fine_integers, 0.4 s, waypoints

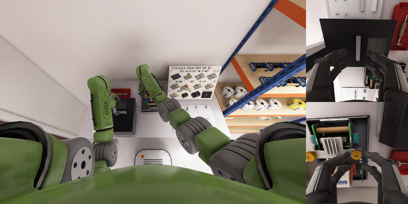R 587 63 113, -1 0 -100, -4 100 0, 32, tips 18 -24 146, 18 24 147, -18 23 147, -18 -23 147. L 409 253 202, 0 0 -100, 100 0 0, 46, tips 18 31 147, 18 -31 147, -18 -31 146, -18 31 147. Base. Head 0 60. Camera 100 2 827, 50 0 -87, 0 -100 0
58736,6278,11285,585,-31358,-27,3197,1842,-2390,14642,1842,2407,14675,-1842,2345,14664,-1842,-2350,14655,40856,25322,20185,22154,22250,20,4602,1847,3097,14660,1842,-3105,14665,-1842,-3125,14644,-1842,3124,14659,0,0,0,16,10478

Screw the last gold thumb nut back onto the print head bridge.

58465,7094,11247,7907,-30371,29,3199,1842,-2462,14640,1842,2457,14644,-1842,2356,14659,-1842,-2286,14649,40871,25284,20192,22158,22254,31,4635,1848,3029,14650,1842,-3060,14602,-1842,-3159,14636,-1842,3156,14651,-8,8,1,11,10476
